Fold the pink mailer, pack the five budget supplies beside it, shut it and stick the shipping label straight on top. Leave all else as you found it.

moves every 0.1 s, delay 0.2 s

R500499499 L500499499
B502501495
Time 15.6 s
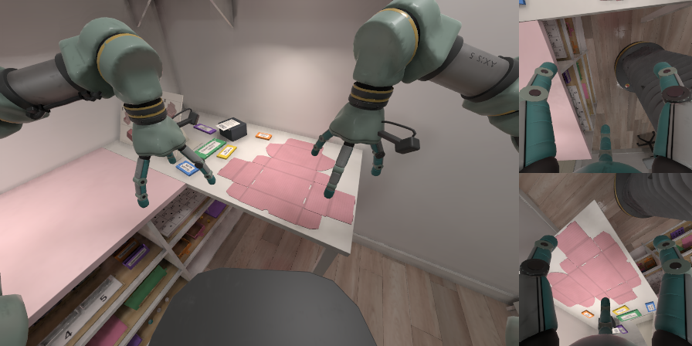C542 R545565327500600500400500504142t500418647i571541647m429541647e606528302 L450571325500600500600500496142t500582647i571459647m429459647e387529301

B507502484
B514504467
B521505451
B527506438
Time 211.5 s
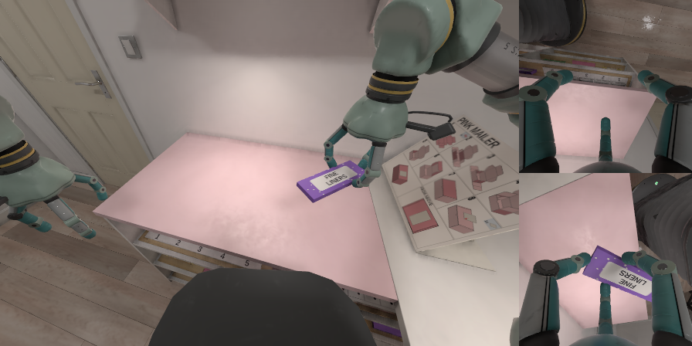C542 R548560322500600500411500454054t500467646i531518646m467518646e609527299 L400582306500600500408500461105t500560647i553470647m447470647e357547256

R503500498
hold
hold
hold
hold
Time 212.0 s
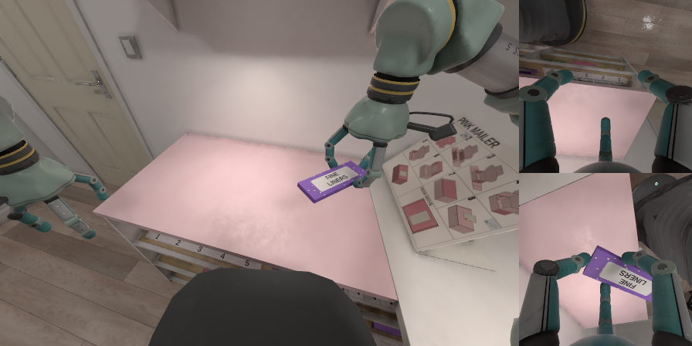C542 R549560321500600500411500454054t500467646i531518646m467518646e610528299 L400582306500600500408500461105t500560647i553470647m447470647e357547256

B500500498
B500500494
B500500489
B500500483
B500500478
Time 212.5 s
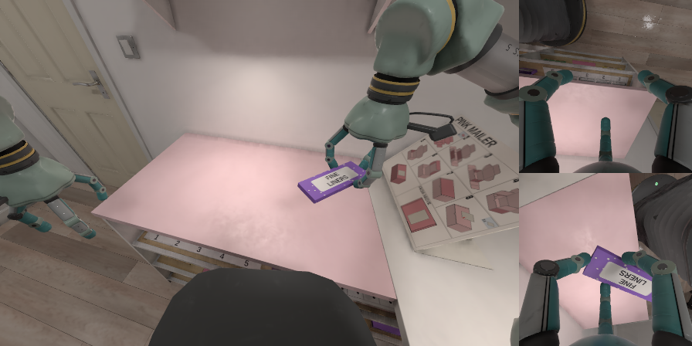C542 R549560321500600500411500454054t500467646i531518646m467518646e610528300 L400582306500600500408500461105t500560647i553470647m447470647e357547256

B500500473
B500500468
B500500463
Ri490497498m512496497 B500500458
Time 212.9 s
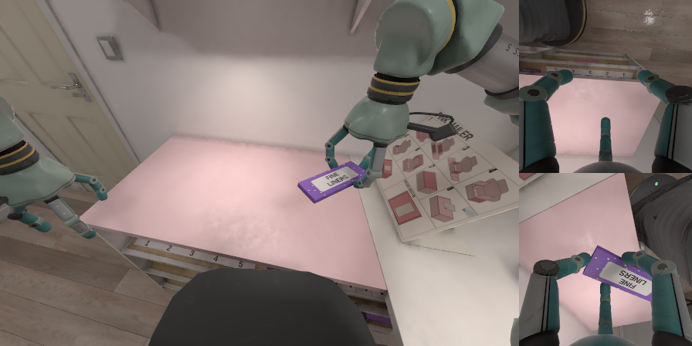C542 R549560321500600500411500454054t500467646i531518646m467518646e609528300 L400582306500600500408500461105t500560647i553470647m447470647e356547255

B501500454
B501500449
B500500445
B500500441
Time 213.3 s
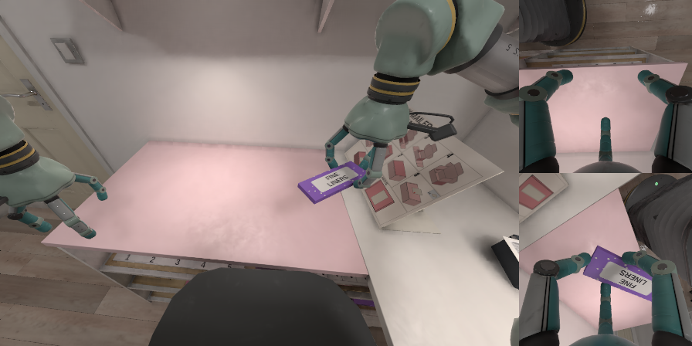C542 R549560322500600500411500454054t500467646i531518646m468519646e610528299 L400582306500600500408500461105t500560647i553470647m447470647e357547256

B500500437
B500500433
B500500430
B501500426
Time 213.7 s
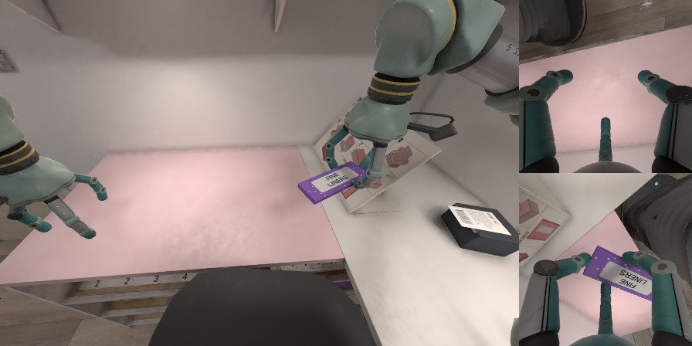C542 R549560321500600500411500454054t500468646i531518646m468519646e610528299 L400582306500600500408500461105t500560647i553470647m447470647e357547256

B501500423
B500499420
B500499418
B500500415
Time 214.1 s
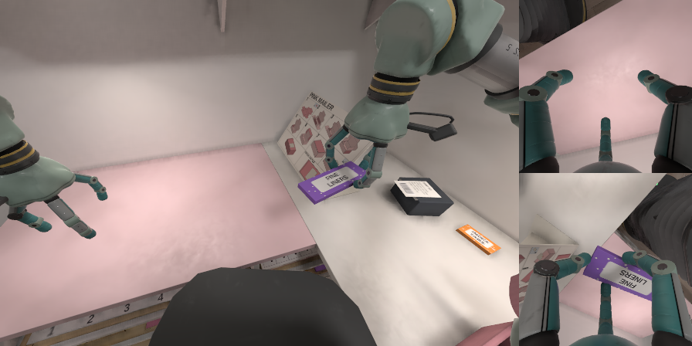C542 R549560321500600500411500454054t500468646i531518646m468519646e608528302 L400582306500600500408500461105t500560647i553470647m447470647e356547252

R501498498 B501500413
B501500412
B501500411
B500500409
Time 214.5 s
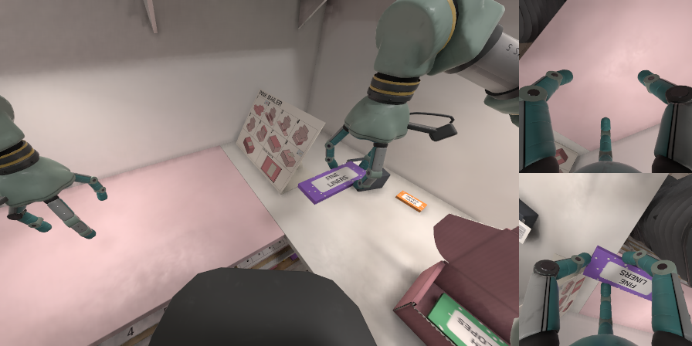C542 R549560321500600501411500454054t500468646i531518646m468519646e607528303 L400582306500600500408500461105t500560647i553470647m447470647e356547252

B500500408
B500500407
B500500407
Rt500504499i488497497 B501500407
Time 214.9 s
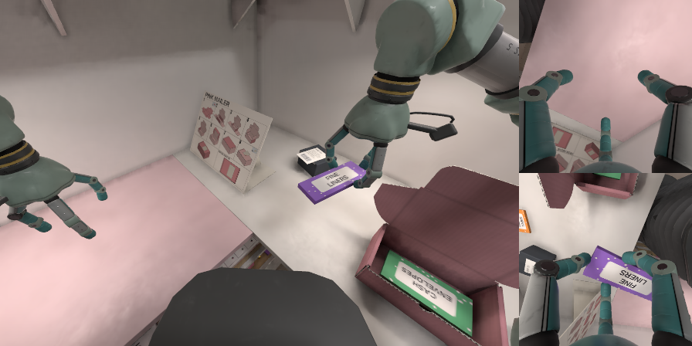C542 R549560321500600500411500454054t500468646i531518646m468519646e607527303 L400582306500600500408500461105t500560647i553470647m447470647e356547251

B501500407
B501500408
B500499409
B500499410
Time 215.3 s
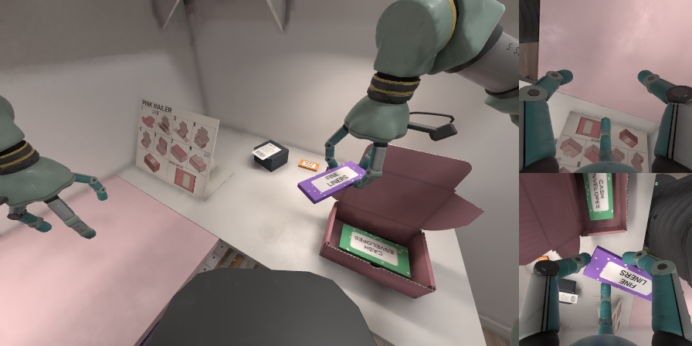C542 R549560321500600500411500454054t500467646i531519646m468519646e607527303 L400582306500600500408500461105t500560647i553470647m447470647e356547251

B500500411
B500500413
B500500415
B501500418
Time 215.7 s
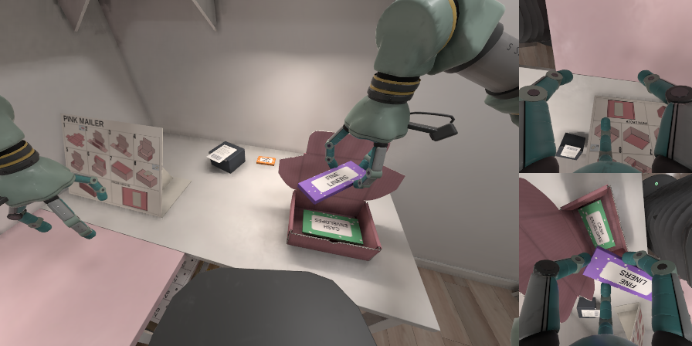C542 R549560321500600500411500454054t500467646i531519646m468519646e607527302 L400582306500600500408500461105t500560647i553470647m447470647e356547252

B501500420
B500500423
B500500425
B500500429
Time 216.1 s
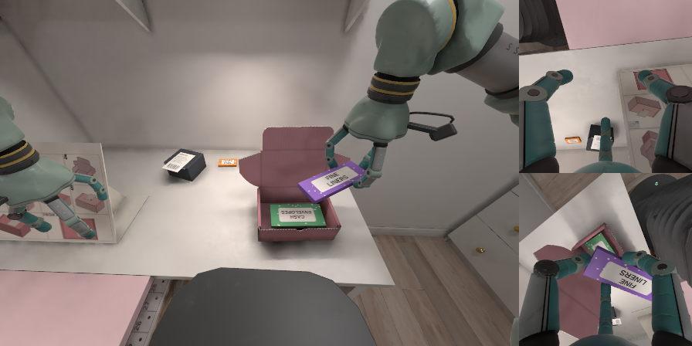C542 R549560321500600500411500454054t500467646i531519646m468519646e608527302 L400582306500600500408500461105t500560647i553470647m447470647e356547252

B501500432
B500500436
B500500440
B500500445
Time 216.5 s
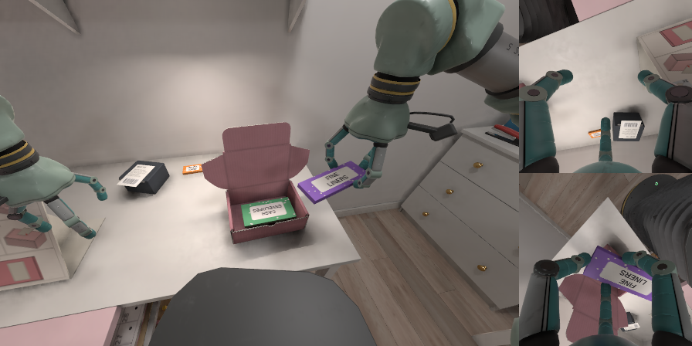C542 R549560321500600501411500454054t500467646i531519646m468519646e608527302 L400582306500600500408500461105t500560647i553470647m447470647e356547253

B501500449
B500500453
B500500457
B500500462
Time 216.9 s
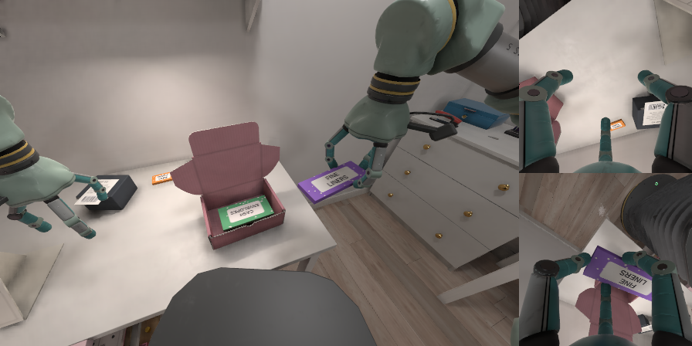C542 R549560321500600500411500454054t500467646i531519646m468519646e610527299 L400582306500600500408500461105t500560647i553470647m447470647e357547256

B501500467
B500500472
B500500477
B500500483
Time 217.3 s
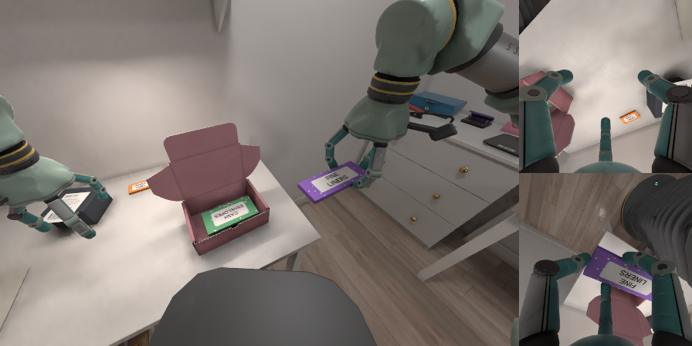C542 R549560321500600500411500454054t500467646i531519646m468519646e610527299 L400582306500600500408500461105t500560647i553470647m447470647e357547256

B500500488
B500500493
hold
hold
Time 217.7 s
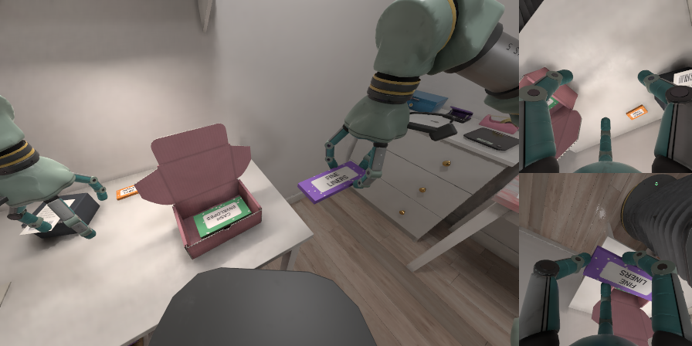C542 R549560321500600500411500454054t500467646i531519646m468519646e609527299 L400582306500600500408500461105t500560647i553470647m447470647e357547256

hold
R480510504500499500500 L489503511500498500500t500493500i494503500m506503500
R459520509500498500500 L478507524500495500500t500488500i490505500m510506500
R441529512500497500500 L468511535500493500500i490505500m510506500
